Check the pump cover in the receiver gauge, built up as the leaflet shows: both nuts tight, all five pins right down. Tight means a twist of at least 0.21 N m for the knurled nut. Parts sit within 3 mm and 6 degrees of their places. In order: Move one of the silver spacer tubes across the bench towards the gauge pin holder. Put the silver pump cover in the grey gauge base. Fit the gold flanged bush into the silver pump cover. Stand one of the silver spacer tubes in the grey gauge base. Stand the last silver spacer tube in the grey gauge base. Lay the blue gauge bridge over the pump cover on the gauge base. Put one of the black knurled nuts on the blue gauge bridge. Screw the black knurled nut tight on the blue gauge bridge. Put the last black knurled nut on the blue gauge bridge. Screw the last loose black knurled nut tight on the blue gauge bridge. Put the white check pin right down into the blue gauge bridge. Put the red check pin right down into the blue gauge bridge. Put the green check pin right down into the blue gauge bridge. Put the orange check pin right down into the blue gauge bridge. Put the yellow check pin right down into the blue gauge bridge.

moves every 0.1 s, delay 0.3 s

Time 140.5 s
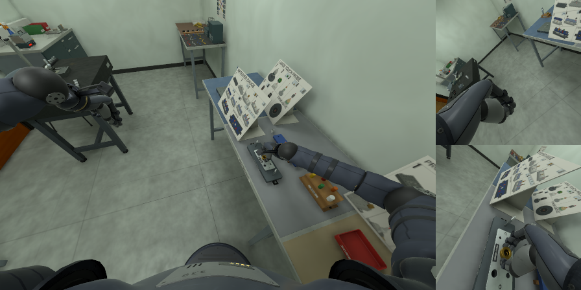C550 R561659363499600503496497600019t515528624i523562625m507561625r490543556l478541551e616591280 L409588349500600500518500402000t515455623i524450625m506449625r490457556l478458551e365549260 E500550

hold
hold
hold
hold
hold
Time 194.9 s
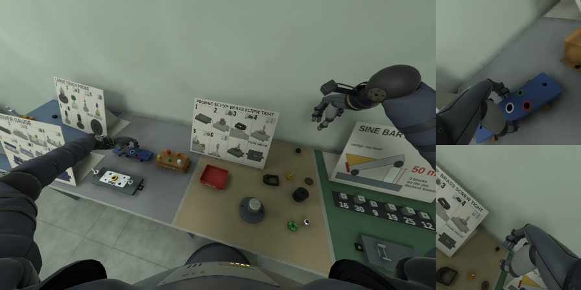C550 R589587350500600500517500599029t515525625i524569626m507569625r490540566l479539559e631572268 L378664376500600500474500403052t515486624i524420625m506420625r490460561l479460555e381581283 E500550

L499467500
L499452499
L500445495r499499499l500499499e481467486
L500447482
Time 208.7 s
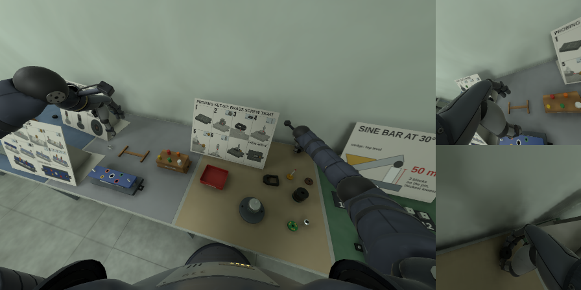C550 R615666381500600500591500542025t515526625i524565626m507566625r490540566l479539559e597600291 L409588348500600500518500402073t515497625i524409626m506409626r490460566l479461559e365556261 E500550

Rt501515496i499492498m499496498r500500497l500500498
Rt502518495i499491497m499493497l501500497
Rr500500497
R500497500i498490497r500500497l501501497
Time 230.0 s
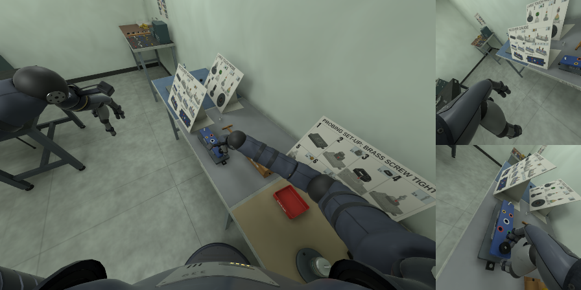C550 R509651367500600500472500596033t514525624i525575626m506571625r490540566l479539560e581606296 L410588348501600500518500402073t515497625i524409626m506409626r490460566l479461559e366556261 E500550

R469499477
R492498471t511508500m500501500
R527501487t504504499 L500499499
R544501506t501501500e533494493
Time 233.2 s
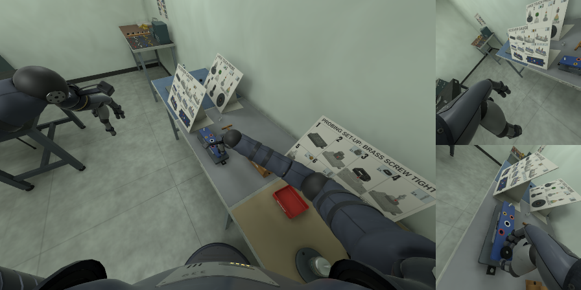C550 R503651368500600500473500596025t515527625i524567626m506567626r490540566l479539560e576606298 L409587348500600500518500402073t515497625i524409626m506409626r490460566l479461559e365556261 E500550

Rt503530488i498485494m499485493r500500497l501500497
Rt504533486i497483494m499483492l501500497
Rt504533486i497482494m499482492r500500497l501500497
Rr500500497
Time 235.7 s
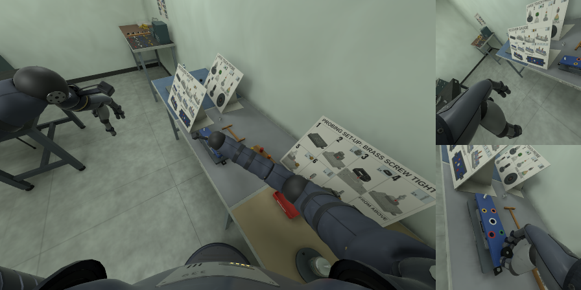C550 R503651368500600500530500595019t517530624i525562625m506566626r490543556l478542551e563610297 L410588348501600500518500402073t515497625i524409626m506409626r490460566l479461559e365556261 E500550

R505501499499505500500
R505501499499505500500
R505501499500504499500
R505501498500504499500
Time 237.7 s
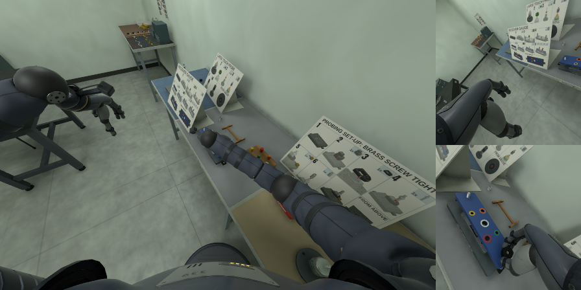C550 R503651368500600501557500582019t515530624i525562625m507566626r490543556l478542551e554610297 L410588348501600500518500402073t515497625i524409626m506409626r490460566l479461559e366556261 E500550

R504500498500511499500t509533486m498481492e495492507
R505500498500511499500e496491507
R505501498499509500500t511533485e497492506
R505501498499506500500e498495504
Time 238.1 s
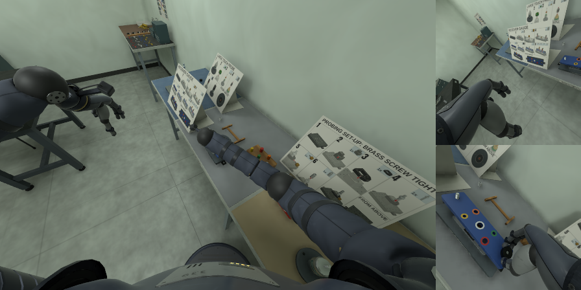C550 R503651368499600500568500573019t513530624i526562625m507566626r490543556l478542551e550608299 L410588348501600500518500402073t515497625i524409626m506409626r490460566l479461559e365556261 E500550

R504501498499505500500i495483493e499496503
R501499499500499500500e501501499
hold
hold
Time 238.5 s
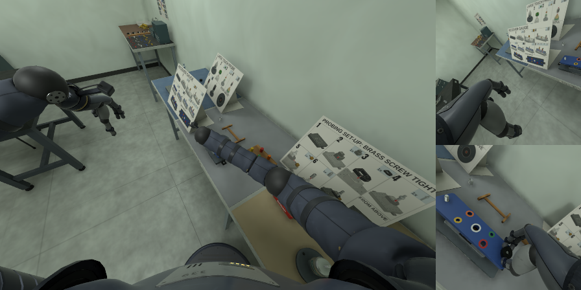C550 R503651368500600500576500565019t513530624i526562625m505565625r490543556l478542551e549605301 L410588348501600500518500402073t515497625i524409626m506409626r490460566l479461559e366556261 E500550

hold
hold
R500499499500500500500
hold
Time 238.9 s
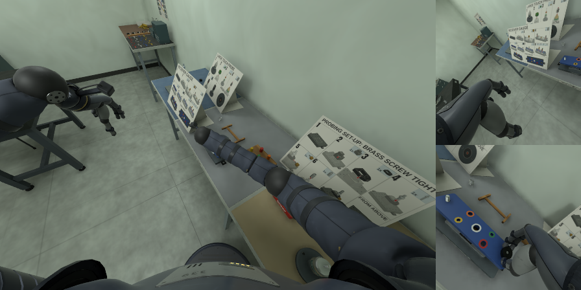C550 R503651368499600501575500566019t513530624i524563625m505565625r490543556l478542551e548605301 L409588348500600500518500402073t515497625i524409626m506409626r490460566l479461559e365556261 E500550

Rt512534485
hold
R500500499500500500500
hold
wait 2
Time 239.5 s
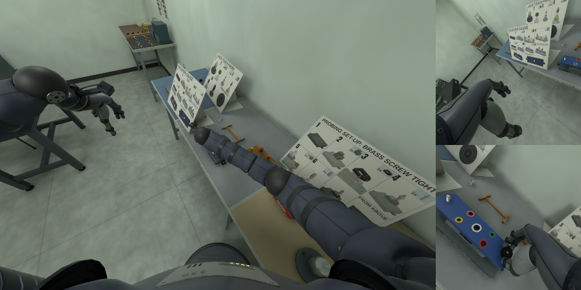C550 R502651368500600501575500566019t513530624i524563625m504565626r490543556l478542551e548605301 L409588348500600500518500402073t515497625i524409626m506409626r490460566l479461559e365556261 E500550

R501499499499496500500t509526490i497486495m501486494
R502499499499491500500t503509498i499495499m501495499
R502500499500493500500t500499500i500501500m500501500
Rt499498500i500502500m499502500
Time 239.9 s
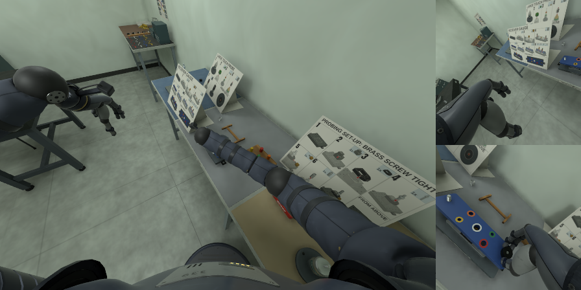C550 R502651368500600501574500567019t513530624i524563625m504565626r490543556l478542551e548605301 L409588348500600500518500402073t515497625i524409626m506409626r490460566l479461559e365556261 E500550

Rt499497500i500503500m499504500
Rt499497500i500503500m499505500
Rt500489500i500511500m501511500r500498504l500498504
Rt501491500i499510500m502507500r500499504l500499503
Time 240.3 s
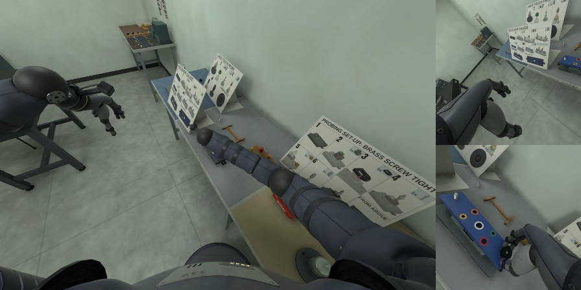C550 R503651368500600501568500573024t514527624i525565626m505566626r490543556l478542551e551606301 L409587348500600500518500402073t515497625i524409626m506409626r490460566l479461559e365556261 E500550

Rt501494500i499506500r500498507l501498506
Rl500500503
R500494500r500500504l500500503
R500479500r500500502l500500502
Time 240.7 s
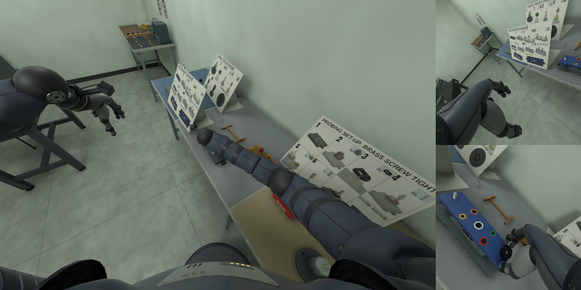C550 R503651368500600501568500573042t514519625i525575626m505576626r490541559l478541554e551606301 L409588348500600500518500402073t515497625i524409626m506409626r490460566l479461559e365556261 E500550

R501463500t501499500i500501500m500501500r500500502
R502451500500501500500r500499502l501499502
R505445501t500498500i500502500m500502500e504480515
R511445502500501500500r500500501e508477516
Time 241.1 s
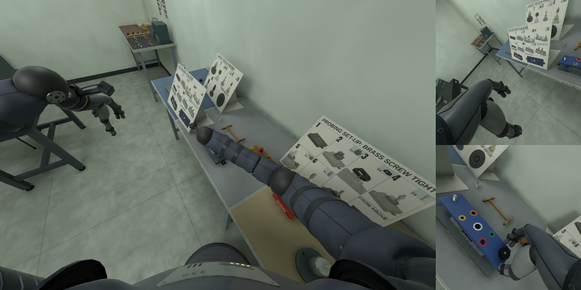C550 R503647368500600501568500573044t514517625i524576626m506576626r490541564l478540558e552605302 L409588348500600500518500402073t515497625i524409626m506409626r490460566l479461559e365556261 E500550

R517448503500502500500t500497500i500503500m500503500e523460524
R524451503499502500500t500498500e538441528
R533454503499502500500t500497500i500503500m500503500e543438522
R540459503499502500500e542450511
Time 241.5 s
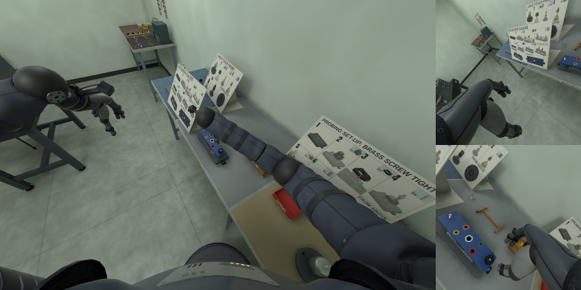C550 R505625368500600501569500572047t515516625i524577626m506578626r490540566l479539559e554597307 L409587348501600500518500402073t515497625i524409626m506409626r490460566l479461559e365556261 E500550

R545465503499502500500t500498500i500502500m500502500e543461502
R549471504e543463497
R552476504499501500500t500498500i500502500m500502500e546463491
R554482503499502500500e546463486
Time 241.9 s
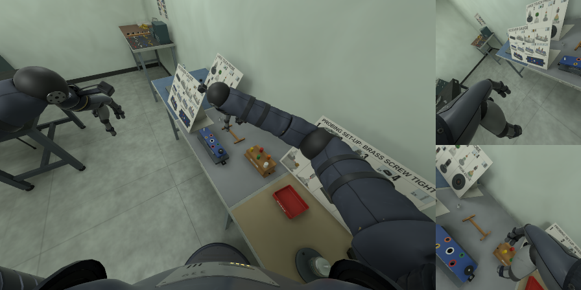C550 R518606370500600501571499570053t515513625i524581626m506581626r490540566l479539559e571574316 L409588348500600500518500402073t515497625i524409626m506409626r490460566l479461559e365556261 E500550

R555485502t500498500i500502500m500502500e544467482
R555488503500501500500e539480480
R555491504500501500500t500498500i500502500m500502500e535491479
R554495505500501500500e532496478
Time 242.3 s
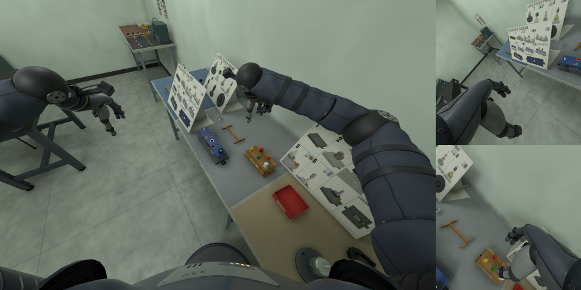C550 R540595371500600500573500568057t515511625i524582626m506583626r490540566l479539559e590559313 L409588348501600500518500402073t515497625i524409626m506409626r490460566l479461559e365556261 E500550

R555497505500501500500t500498500i500502500m500502500
R556498505500502500500
R556499505t500498500i500502500m500502500
R556499505
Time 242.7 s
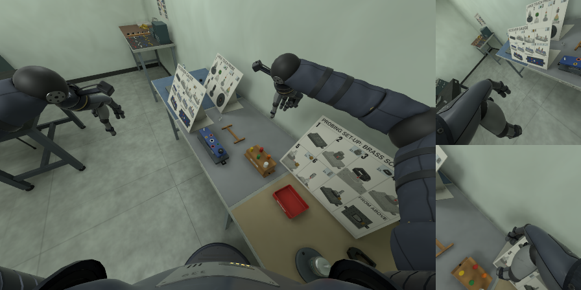C550 R563591373500600500574500567060t515509625i524584626m506585626r490540566l479539559e606553304 L409587348501600500518500402073t515497625i524409626m506409626r490460566l479461559e365556261 E500550

R555498504500501500500t500498500i500502500e519498481
R552498503e516497482
R546498502500501499500m500501500e513499485
R536498501e508500489
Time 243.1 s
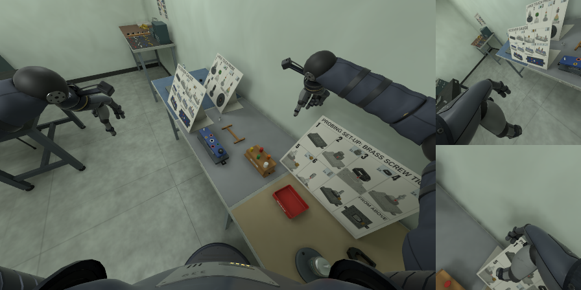C550 R587591376499600500575501566064t515507625i524586626m506587626r490540566l479539559e616554294 L409588348500600500518500402073t515497625i524409626m506409626r490460566l479461559e365556261 E500550

R524499501501501500500e506500493
R511499501501501500500e503500496
Re500500499
hold
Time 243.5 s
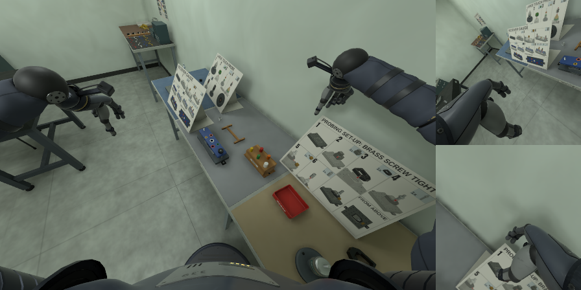C550 R608590377500600499576501565066t515506625i524588626m506588626r490540566l479539559e622553287 L409587348500600500518500402073t515497625i524409626m506409626r490460566l479461559e365556261 E500550

hold
R500500500 B499500498
B492500490
B480500476
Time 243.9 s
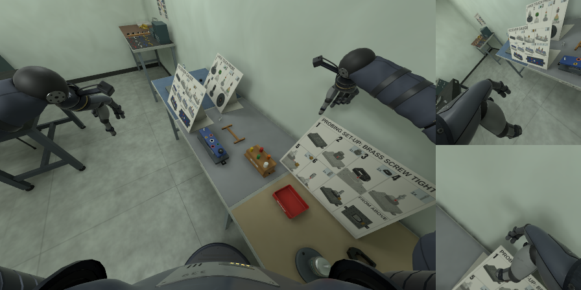C550 R610590377500600500576500565067t515506625i524588626m506588626r490540566l479539559e623553287 L409587348500600500518500402073t515497625i524409626m506409626r490460566l479461559e365556261 E500550

R502498496 L502498497 B468501461
L503496494 B457502447
R504497493 B448503437
L502498497 B442504431
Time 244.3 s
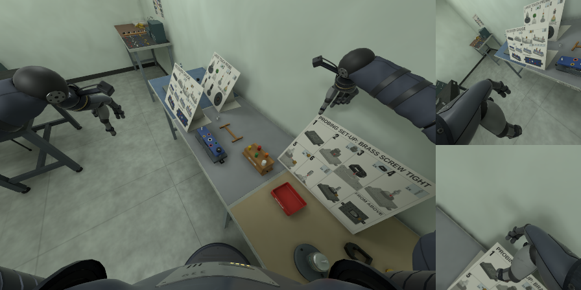C550 R610590377500600499576500565067t515506625i524588626m506588626r490540566l479539559e623553285 L410588348501600499518499402073t515497625i524409626m506409626r490460566l479461559e365556259 E500550

R500499497 B439504428
B439504428
B441504430
B445504434
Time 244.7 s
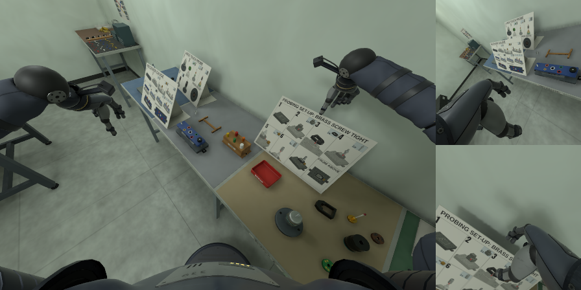C550 R610590377500600500576500564067t515506625i524588626m506588626r490540566l479539559e622553286 L410587349500600500518500402073t515497625i524409626m506409626r490460566l479461559e364556262 E500550

B452503444
R499500502 B461502456
R497501504 L497502502 B473501469
R496501505 L496502503 B485501483
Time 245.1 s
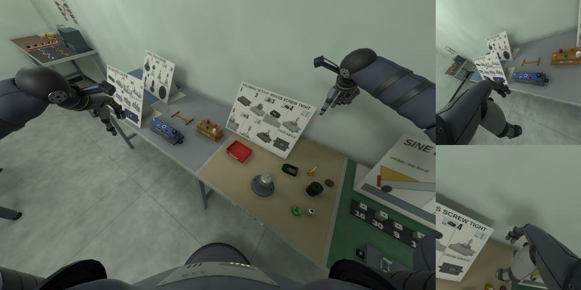C550 R610590377500600500576500565067t515506625i524588626m506588626r490540566l479539559e623553287 L410587349500600500518500402073t515497625i524409626m506409626r490460566l479461559e365556262 E500550

R496502506 L496502504 B493501498
L498502504 B490500511
B481500524
R499497496 L499499495 B470500536
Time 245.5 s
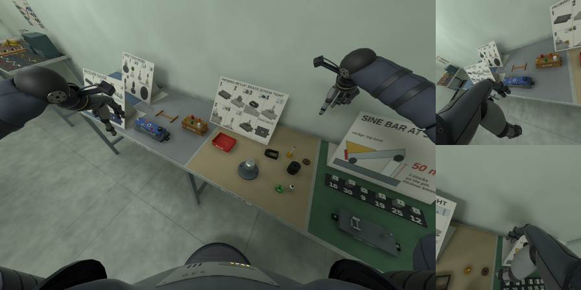C550 R610589377500600501576500565067t515506625i524588626m506588626r490540566l479539559e622553288 L410587349500600500518500402073t515497625i524409626m506409626r490460566l479461559e365556262 E500550

R498494492 B459499548
L498497492 B450498560
R498497497 L498498496 B443497568
R499500500 L499499499 B438496574
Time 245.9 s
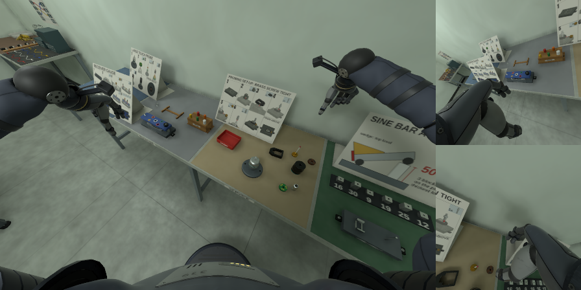C550 R610591376500600499576501565067t515506625i524588626m506588626r490540566l479539559e622553284 L409588348500600499518499402073t515497625i524409626m506409626r490460566l479461559e365556259 E500550

B434495578
R501500499 B432495580
B432495579
L501499498 B433495577
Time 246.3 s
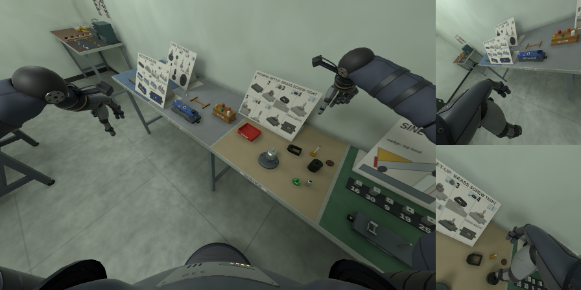C550 R609590377500600500576500565067t515506625i524588626m506588626r490540566l479539559e623553287 L409588348501600500518500402073t515497625i524409626m506409626r490460566l479461559e365556260 E500550

B436495573
B441496567
B449496558
R503502501 B457497548
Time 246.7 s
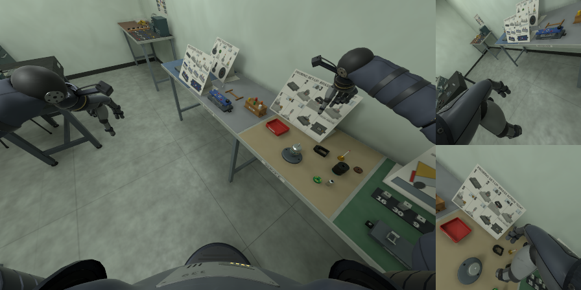C550 R609589378500600500576500564067t515506625i524588626m506588626r490540566l479539559e623553288 L409587348501600500518500402073t515497625i524409626m506409626r490460566l479461559e365556261 E500550

L502501503 B466498536
R503502502 B476498524
L503501504 B487499513
R503502502 B497499503
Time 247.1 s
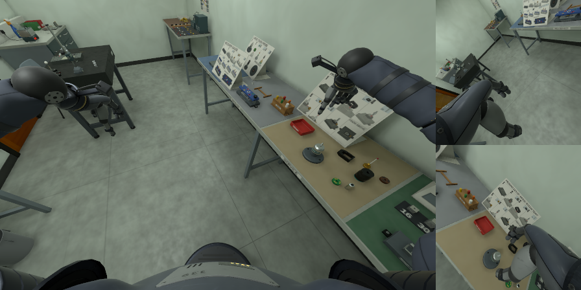C550 R609589378500600500576500564067t515506625i524588626m506588626r490540566l479539559e622553288 L409587348501600500518500402073t515497625i524409626m506409626r490460566l479461559e365556259 E500550

L502501504 B504499499
B508499501
R499501502 B511499502
B515499503
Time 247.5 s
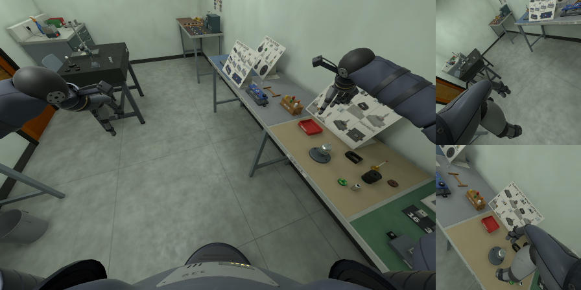C550 R610589377500600500576500564067t515506625i524588626m506588626r490540566l479539559e623553288 L409587349501600500518500402073t515497625i524409626m506409626r490460566l479461559e365556262 E500550

B519499503
B523499504
B527499504
B530499504
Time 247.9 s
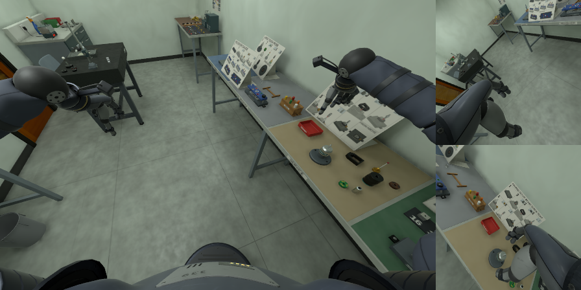C550 R610590377500600500576500565067t515506625i524588626m506588626r490540566l479539559e623553287 L409587349500600500518500402073t515497625i524409626m506409626r490460566l479461559e365556262 E500550

B533499505
B537500506
B541500506
B544500505
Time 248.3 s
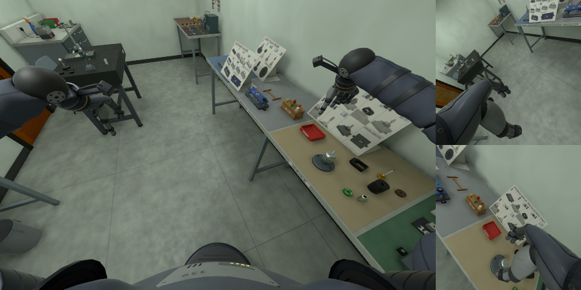C550 R610590377500600500576500565067t515506625i524588626m506588626r490540566l479539559e623553287 L409587348500600500518500402073t515497625i524409626m506409626r490460566l479461559e365556261 E500550

B546500505
B549500505
B553500505
B556501505
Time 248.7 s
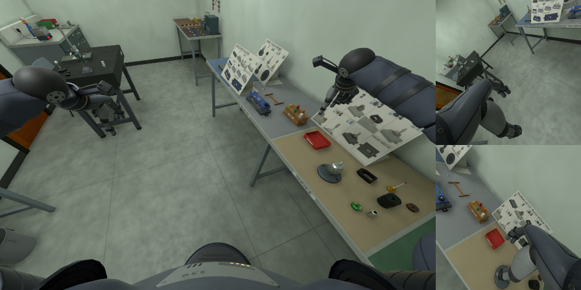C550 R610590377500600500576500565067t515506625i524588626m506588626r490540566l479539559e623553287 L409587349500600500518500402073t515497625i524409626m506409626r490460566l479461559e365556262 E500550

B558501505
B561501503
B563501502
B565501502
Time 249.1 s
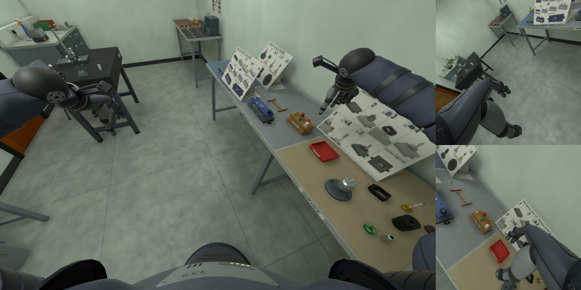C550 R610590377500600500576500564067t515506625i524588626m506588626r490540566l479539559e623553287 L409587349500600500518500402073t515497625i524409626m506409626r490460566l479461559e365556262 E500550

B567501501
B569501500
B571501500
B572501500
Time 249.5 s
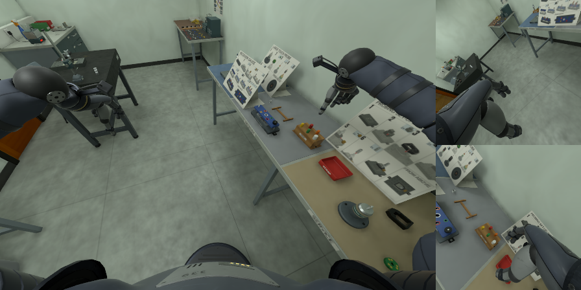C550 R610590377500600500576500565067t515506625i524588626m506588626r490540566l479539559e623553291 L409587348500600500518500402073t515497625i524409626m506409626r490460566l479461559e365556265 E500550

B573501499
B575500499
B576500498
B576500499
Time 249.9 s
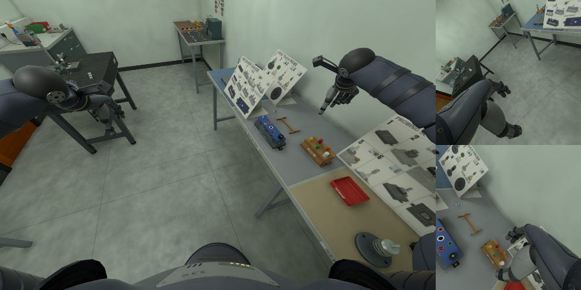C550 R610590377500600500576500565067t515506625i524588626m506588626r490540566l479539559e623553287 L409587348500600500518500402073t515497625i524409626m506409626r490460566l479461559e365556261 E500550

B577500500
B577500501
B577501501
B577501501
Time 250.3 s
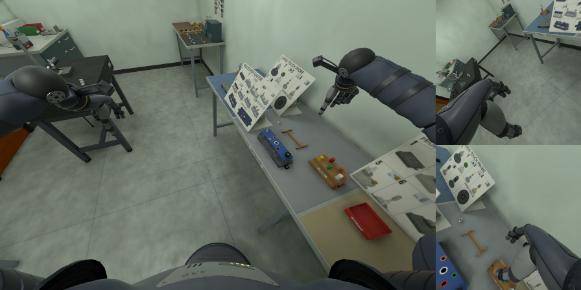C550 R610590377500600500576500565067t515506625i524588626m506588626r490540566l479539559e623553287 L409587348500600500518500402073t515497625i524409626m506409626r490460566l479461559e365556261 E500550

B577500499
B577500498
B576500500
B575500501
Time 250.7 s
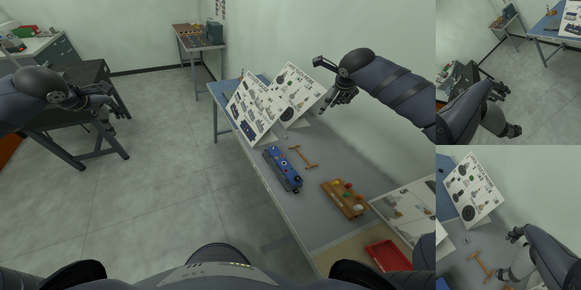C550 R610590377500600500576500565067t515506625i524588626m506588626r490540566l479539559e623553287 L409587348500600500518500402073t515497625i524409626m506409626r490460566l479461559e365556261 E500550

B574500500
B573500500
B572500500
B570500501
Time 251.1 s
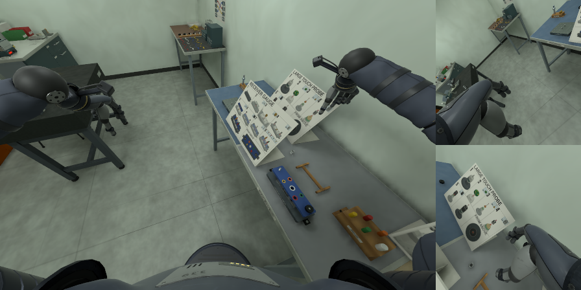C550 R610590377500600500576500565067t515506625i524588626m506588626r490540566l479539559e622553286 L409587348500600500518500402073t515497625i524409626m506409626r490460566l479461559e365556261 E500550

B568500501
B566500500
B564500500
B562500501
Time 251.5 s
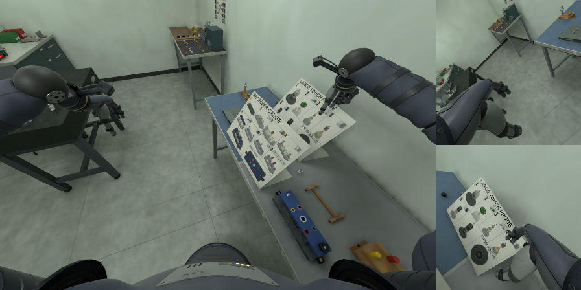C550 R610590377500600500576500564067t515506625i524588626m506588626r490540566l479539559e623553287 L409587348500600500518500402073t515497625i524409626m506409626r490460566l479461559e365556261 E500550

B560500501
B557500500
B554500500
B551500500
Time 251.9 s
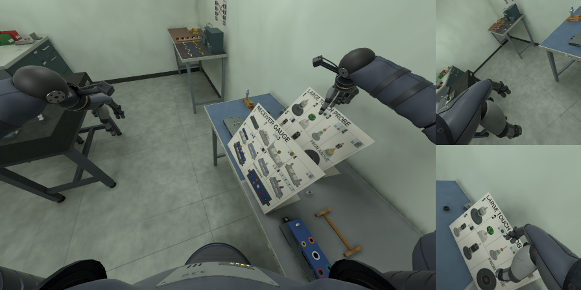C550 R610590377500600500576500565067t515506625i524588626m506588626r490540566l479539559e623553290 L409587348500600500518500402073t515497625i524409626m506409626r490460566l479461559e365556264 E500550

B548500500
B545500500
B542500501
B539500501
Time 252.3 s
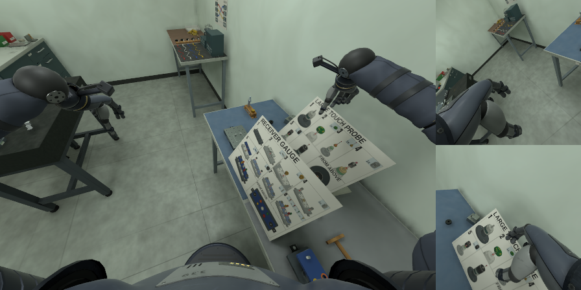C550 R610590377500600500576500565067t515506625i524588626m506588626r490540566l479539559e623553286 L409588348500600500518500402073t515497625i524409626m506409626r490460566l479461559e365556261 E500550

B536500500
B532500500
B528500500
B524500500
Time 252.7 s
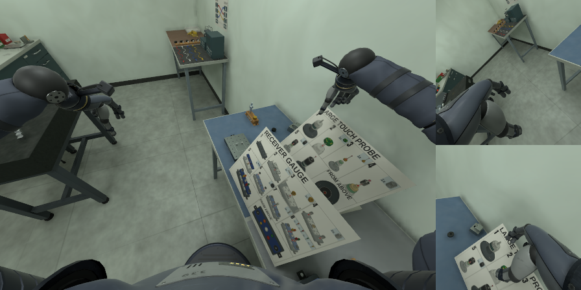C550 R610590377500600500576500565067t515506625i524588626m506588626r490540566l479539559e623553286 L409588348500600500518500402073t515497625i524409626m506409626r490460566l479461559e365556261 E500550

B521500500
B517500500
B513500500
B509500500
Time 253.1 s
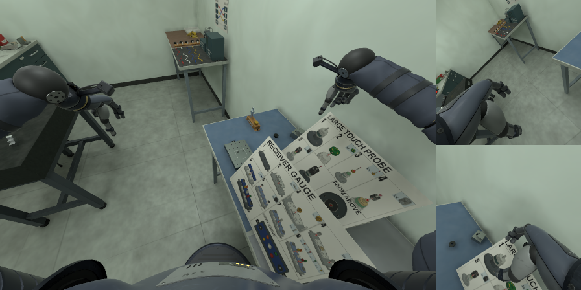C550 R610590377500600500576500565067t515506625i524588626m506588626r490540566l479539559e623553287 L409588348500600500518500402073t515497625i524409626m506409626r490460566l479461559e365556262 E500550

B506500501
B504500503
B511500513
B522501526
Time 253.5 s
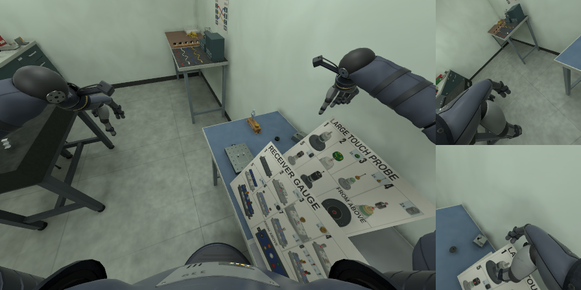C550 R610590377500600500576500565067t515506625i524588626m506588626r490540566l479539559e623553286 L409588348500600500518500402073t515497625i524409626m506409626r490460566l479461559e365556261 E500550

R498502504 L498502503 B527501532
B519501522
R499501502 L500502503
hold
